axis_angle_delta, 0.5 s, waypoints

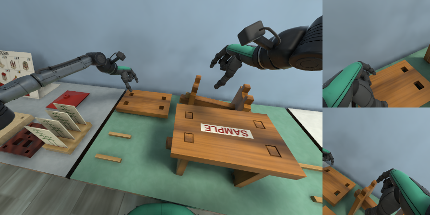R 479 -178 1141, 32 26 -91, 94 -2 33, 51, tips 15 2 125, 15 92 126, 6 43 74, -10 40 66, -21 39 59. L 666 155 975, -8 -37 -93, -98 22 0, 51, tips 15 -2 124, 15 -92 126, 6 -44 74, -10 -41 66, -22 -39 59. Base. Head 0 39. Camera 127 4 1331, 71 0 -70, 0 -100 0

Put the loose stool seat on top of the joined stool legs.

right position: 0.0 -0.3 0.0; rotation: 0.80 -0.03 0.60 0.5; gripper: 5.1; thumb: 0.0 0.0 0.0; index: 0.0 0.0 0.0; middle: -0.1 0.0 0.0; ring: 0.0 0.0 0.0; little: 0.0 0.0 0.0
left position: 0.0 -0.3 0.1; rotation: -0.64 0.77 -0.07 0.5; gripper: 5.1; thumb: 0.0 0.0 0.0; index: 0.0 0.1 0.0; middle: 0.0 0.0 0.0; ring: 0.0 0.0 0.0; little: 0.0 0.0 0.0
base: 0.5 4.4 1.5
